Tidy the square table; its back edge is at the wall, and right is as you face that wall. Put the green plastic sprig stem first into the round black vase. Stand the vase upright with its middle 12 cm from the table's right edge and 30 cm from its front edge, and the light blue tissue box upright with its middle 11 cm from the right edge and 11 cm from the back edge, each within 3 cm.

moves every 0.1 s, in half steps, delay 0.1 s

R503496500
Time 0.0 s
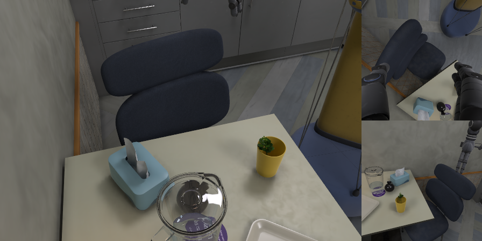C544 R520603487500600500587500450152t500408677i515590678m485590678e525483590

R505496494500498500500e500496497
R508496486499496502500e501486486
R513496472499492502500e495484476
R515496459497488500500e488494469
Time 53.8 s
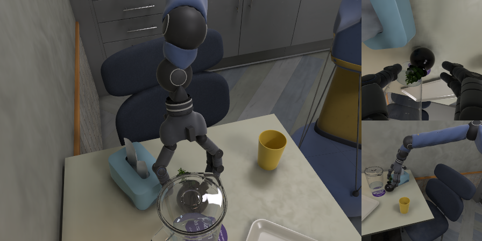C544 R503657358511592463588508546097t500439677i515559678m485559678e509546496

R503504500498498499500
R501506498
R501508498498498499500
R503508500497498500500
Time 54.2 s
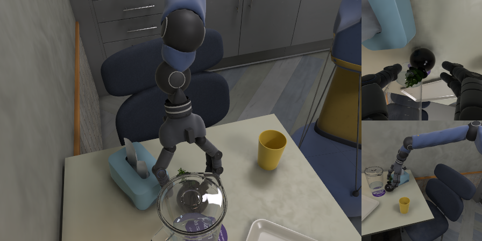C544 R503659358512592462588508547097t500439677i515559678m485559678e509547496

R503508500496498499500
R503506500
R503506500497500498500
R503508500497498498500
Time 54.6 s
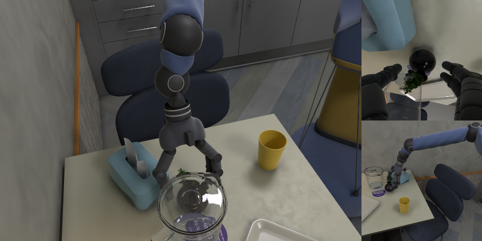C544 R503661357513591461587508548097t500439677i515559678m485559678e508549497

R503510500e498508496
R503508500497498500500e502500494
R503506500496498499500e501500496
R501508498e501502496
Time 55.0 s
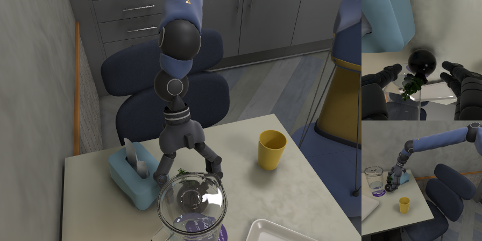C544 R503664357514590459587508549097t500439677i515559678m485559678e508550497

R501506498497498498500e499506494
R503508500
R501508498497498500500
R501508498496498499500
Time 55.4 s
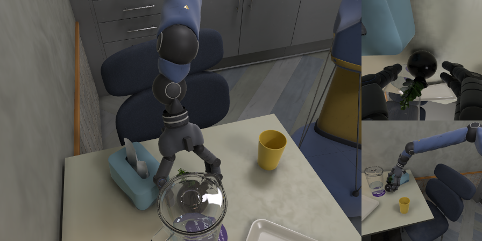C544 R503666357516589458586508550097t500439677i515559678m485559678e508549497

R503508500
R503508500497498498500
R503508500
R503508500497498500500
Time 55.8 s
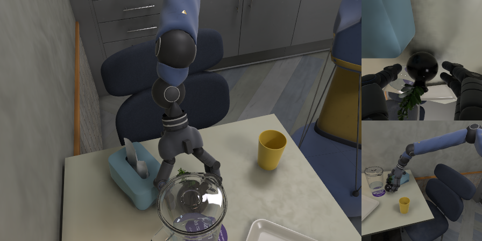C544 R503669356518588456586508551097t500439677i515559678m485559678e507552497

R503506500497498500500e500504493
R503504500e504496491
R501500498498500499500e504494491
Re502500494
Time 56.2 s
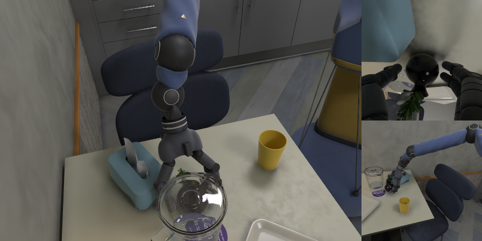C544 R503670356518587455585509552097t500439677i515559678m485559678e507551497

hold
hold
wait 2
Rt500505500i500497500m500497500
Rt500506500i500496500m500496500
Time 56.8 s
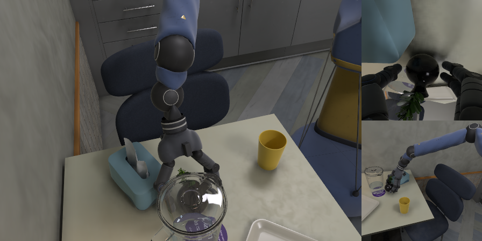C544 R503671356519587455585509552097t500440677i515559678m485559678e508550496

Ri500496500m500496500
Ri500496500m500496500
Ri500495500m500495500
Rt500504500
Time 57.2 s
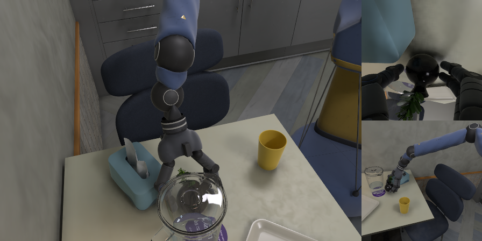C544 R503671356519587455585509552087t500445677i515554678m485554678e508550496

Ri500495500m500495500
Rt500505500i500495500m500495500
Rt500505500i500495500m500495500
Rt500505500i500495500m500495500
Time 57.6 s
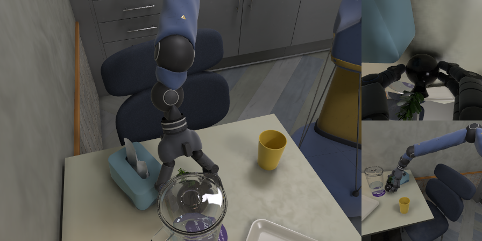C544 R503671356519587455585509552077t500450677i515548678m485549678e508550496

Rt500499500i500495500m500500499
Rt500503500i500498500m500498500
Rt500509499i500495499m500494499
Rt500515498i500491498m500490499
Rt500515498i500490499m500489499
Rt500516498i500489499m500488499
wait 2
R503492502
R502488504
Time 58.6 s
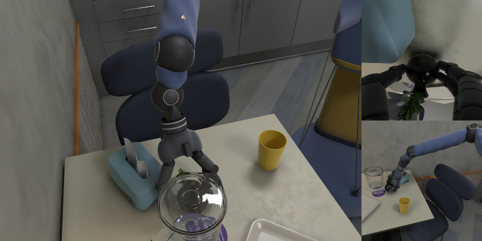C544 R503671356519587455585509552072t500452677i515546678m485547678e508550496

R504482505
R505478506
R505474506
R505472511
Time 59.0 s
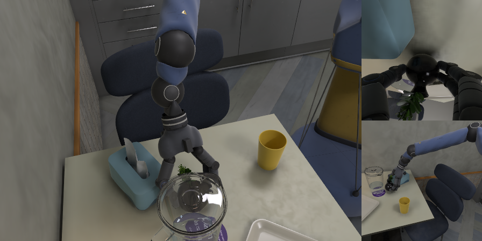C544 R503668357519587455585509551072t500452677i515546678m485548678e508549498

R508476516
R511480518
R513486519
R514490522
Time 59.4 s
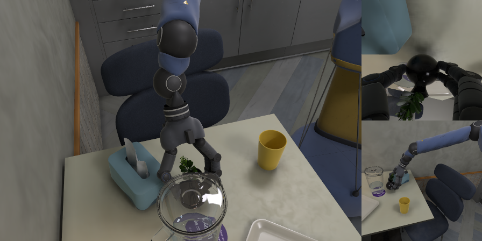C544 R505663360518587454585509551072t500452677i515546678m485548678e508547502

R517492525
R517492525
R517492525
R516494526
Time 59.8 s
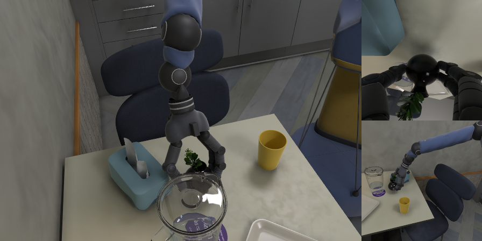C544 R508663365518587454585509551072t500452677i515546678m485548678e507546506

R517492525
R517492525
R516492526
R513494527
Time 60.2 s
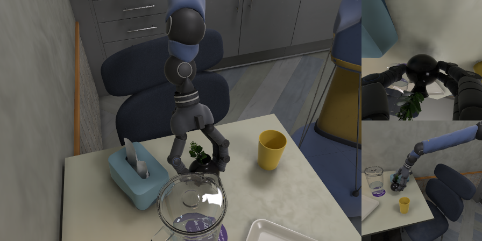C544 R511662370518587455585509551072t500452677i515546678m485548678e507545512

R511494525
R508494526e492512524
R504496528
R502498528
